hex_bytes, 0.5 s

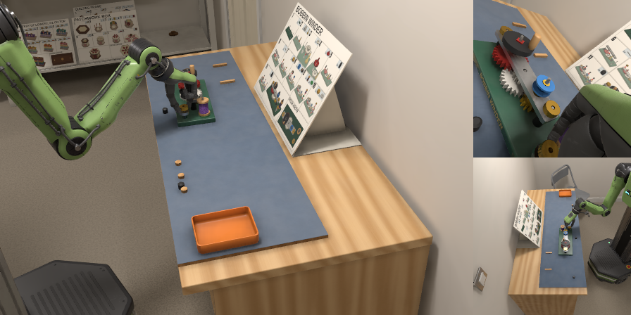R -199 715 1361, 2 100 -2, 72 0 70, 12, tips 16 28 124, 15 66 125, 7 45 69, -10 41 62. Base. Camera 780, -4 55 83, 100 6 0

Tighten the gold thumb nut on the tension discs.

800800800800800800F2F73486B7F58D379C7F6800800800800800800800800800
